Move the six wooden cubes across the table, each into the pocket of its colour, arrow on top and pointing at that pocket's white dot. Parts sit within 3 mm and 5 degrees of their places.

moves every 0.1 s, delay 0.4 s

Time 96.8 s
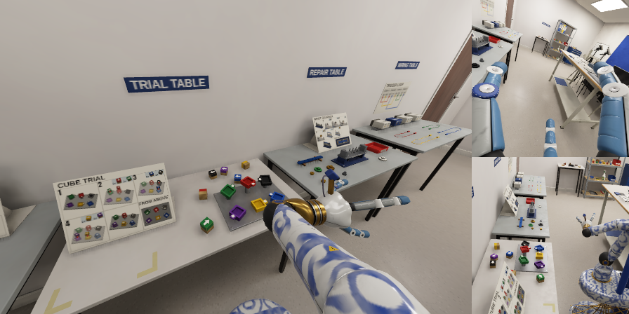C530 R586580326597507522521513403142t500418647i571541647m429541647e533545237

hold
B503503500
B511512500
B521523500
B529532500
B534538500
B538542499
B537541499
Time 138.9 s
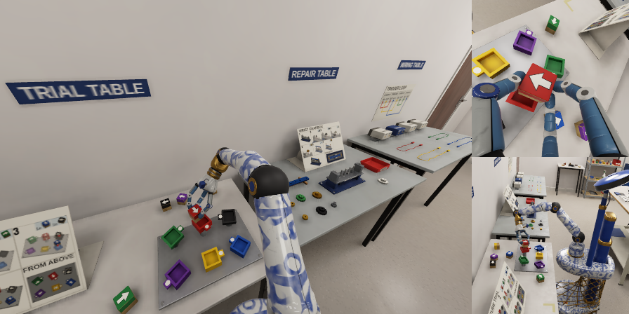C530 R456629366449570449429499570036t500448648i513505647m489505646e521565326

hold
hold
hold
R501506500500499501500
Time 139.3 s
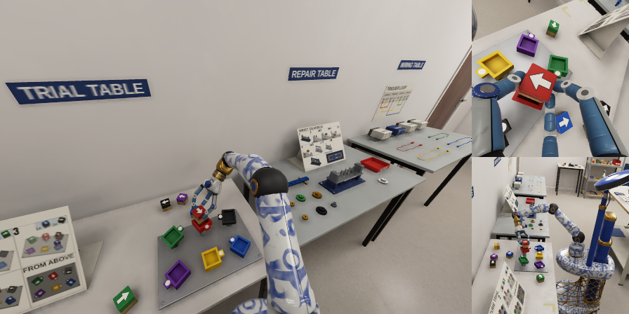C530 R459632367447565445430503571036t500448648i513505647m489505646e522569330

R501511500
R500511501500499501500
R500507500
R501506500
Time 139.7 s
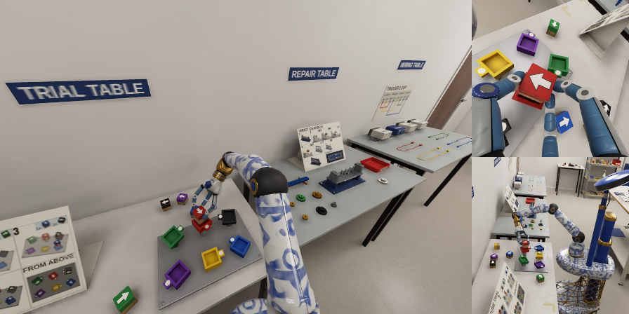C530 R459633368447565445429503571036t500448648i513505647m489505646e522569330

R501506500
R500506500
R500506500
R500504500
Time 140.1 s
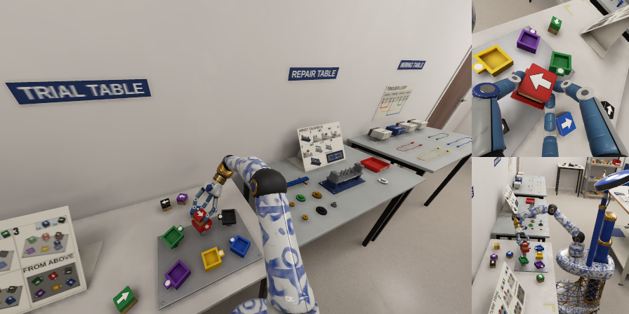C530 R459637368447564444428502570036t500448648i513505647m489505646e522571332

R500502500
R500501499
hold
hold
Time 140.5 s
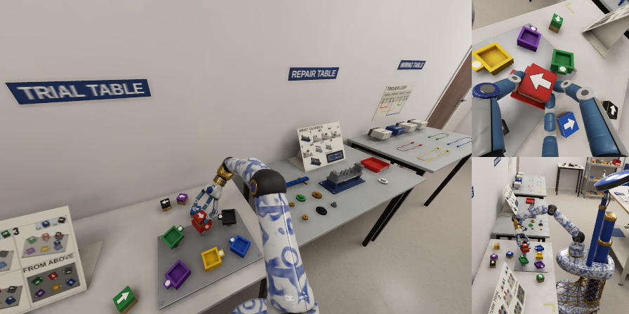C530 R459640368447564444428502570036t500448648i513505647m489505646e522572333

Rt500488500i502501500m494503500
Rt500479497i504502500m492504499
Rt500474495i505503500
Rt500486498i503502500m491504500
Rt500496501i499500500m488505503
Rt500503502i498499500m487505505
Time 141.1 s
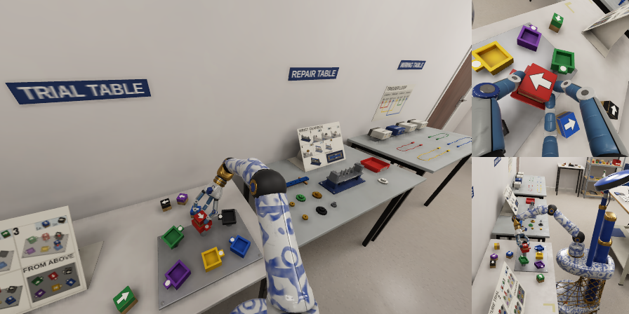C530 R459640368447564444428502570038t500446648i513505647m489506645e522572333

Rm490501505
Rm494498504
Rt500501500i499499500m496496503
Rm497496503
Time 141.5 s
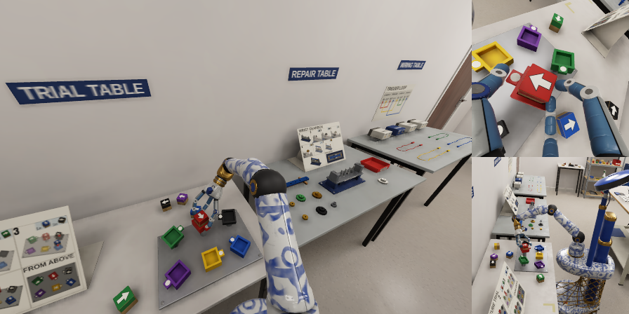C530 R459640368447564444428502570059t500423645i517507647m486509642e522572333

R500501500500500500500m496496503
Rm493498504
R500499500m490501504
R500489502m488504503
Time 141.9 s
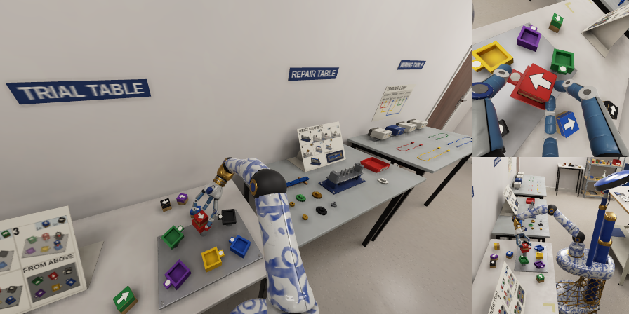C530 R459640368447564444428502570055t500426646i515506647m487508644e522572333

R499479508500501499500m487506502
R497477518501504495500t500501500i500501500m495505500
R494481526502508491500t500502500i500502500m505501498
R493488527503512489500t500503500m508499498
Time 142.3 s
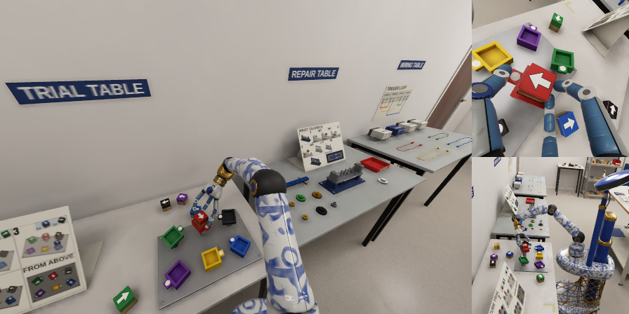C530 R459640368447564444428502570053t500426646i515506647m487506646e522572333

R495493524504514488500m507498499
R496496522504514489500
R495497523504514489500i500501500m502499500
R495500523504515489500
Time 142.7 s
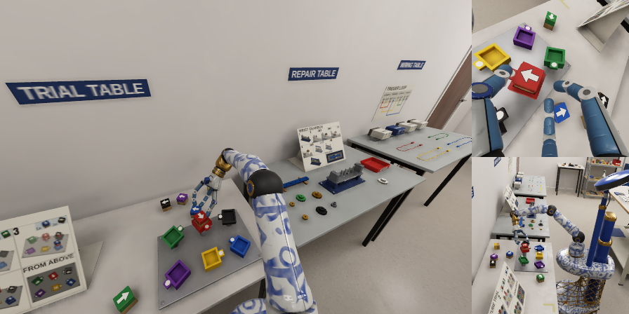C530 R458631375449569449433506574060t500427646i514507647m478511648e520573333

R494503521505515490500
R495509518505516491500
R496513515505516492500
R497516511506516492500
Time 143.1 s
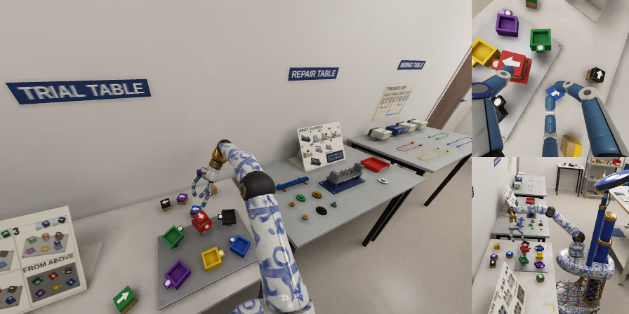C530 R456630386453580463451511586054t500429646i514508647m484509647e515575333

R497519507506516492500
R498520504506517493500
R499521503507517494500
R499521500506513496500
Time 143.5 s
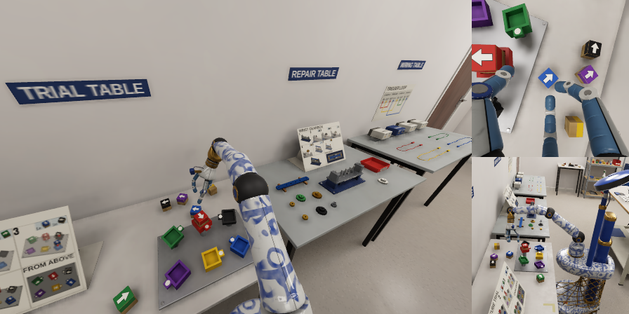C530 R454633394457588478474511596054t500429646i514509647m485509647e510575332

R498521499504510497500
R498517499
R499511499
R500505500501500500500
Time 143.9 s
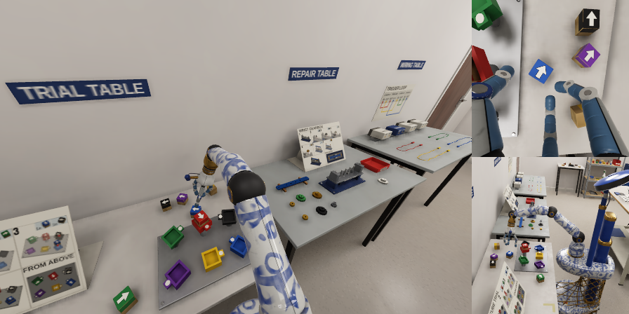C530 R453642397464593496500504600054t500429646i514509647m485509647e507569326

hold
hold
hold
R496508499
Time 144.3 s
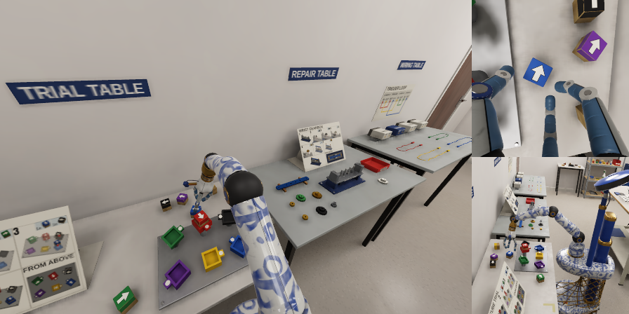C530 R452650397466594502509501600054t500429646i514509647m485509647e505568325

R492517498
R491520498500499500500
R493518499
R496515499500499500500
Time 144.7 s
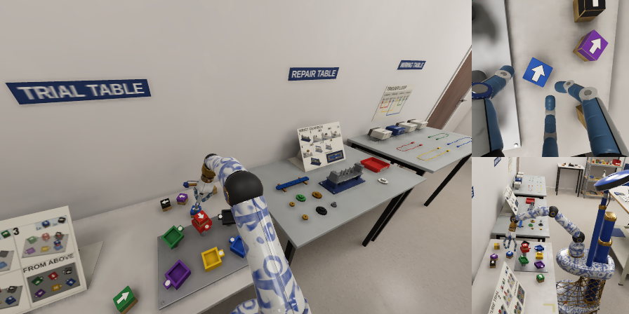C530 R452650397466594503509500600054t500429646i514509647m485509647e505568324

R497510499
hold
R500501500
hold
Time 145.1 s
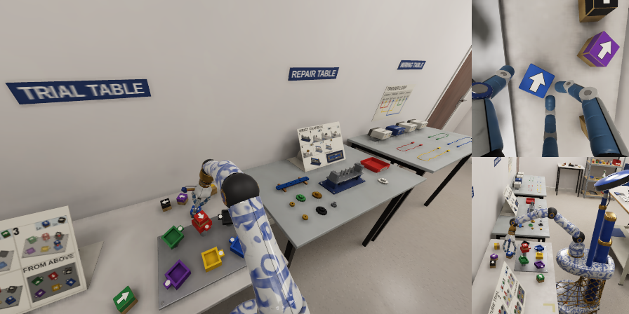C530 R449658397466594503508500600054t500429646i514509647m485509647e503571326

hold
Rt500512500i497498500m504498500
Rt500520500
hold
hold
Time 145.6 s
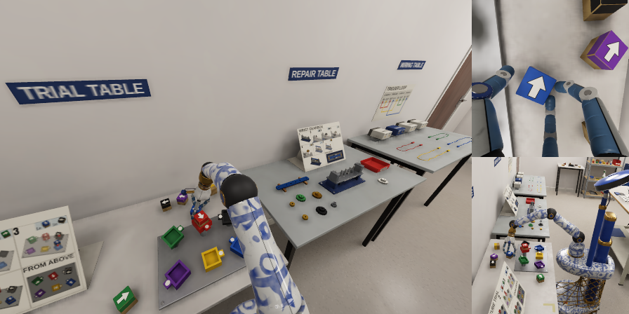C530 R448661396466594502507500600054t500429646i514509647m485509647e503572327

Rt500503500
Rt500504501
Rt500505501
Rt500506500
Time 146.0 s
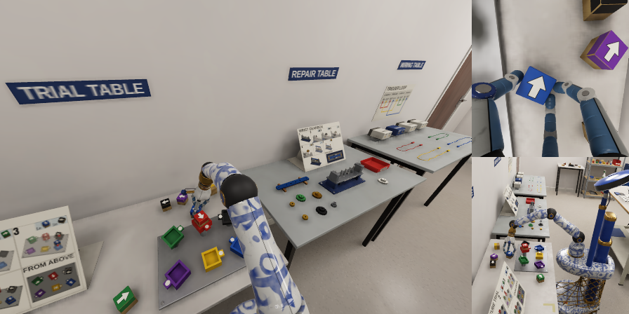C530 R448661396466594502507500600038t500447646i512507647m488507647e503572327

Rt500506499i500498499m500498499
Ri500497499m500497499
Ri500496499m500495499
Rt500504499i500495499
R500498500t500503499i500495499m500494499
R500488500
R501474499501501499500
R502460497504504496500
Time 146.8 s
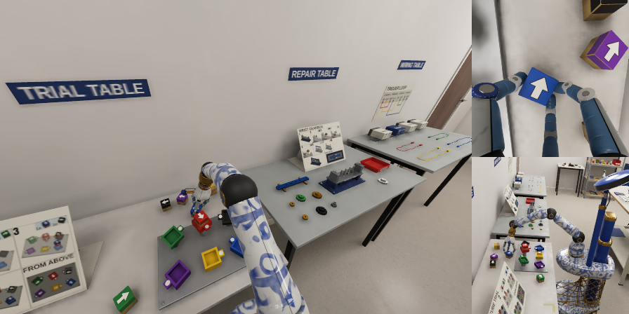C530 R448661396466594502507500600036t500450647i512507647m488507647e503572327

R503453496506506495500
R503462496505505496500
R503477497503503497500
R502490499
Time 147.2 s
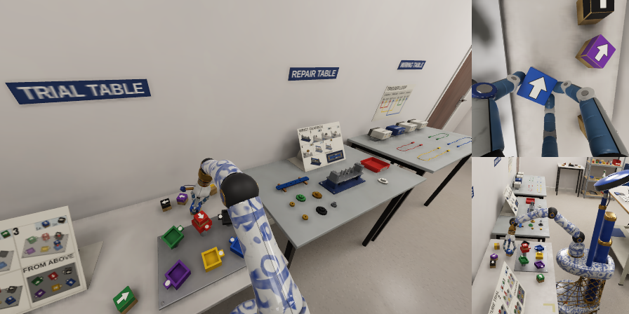C530 R448653396467594504509498600036t500448646i512505646m488505646e503570325

R500496499
hold
R500500500
R501498500
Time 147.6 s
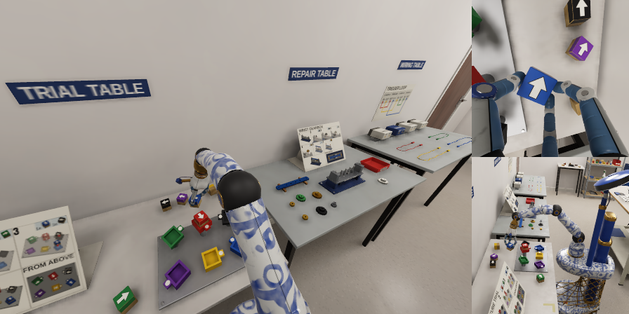C530 R450639395473595513514491599036t500448646i512505646m488505646e503562317

R503488498500501499500
R506476495502503498500
R514468487504505497500
R523465479505506496500
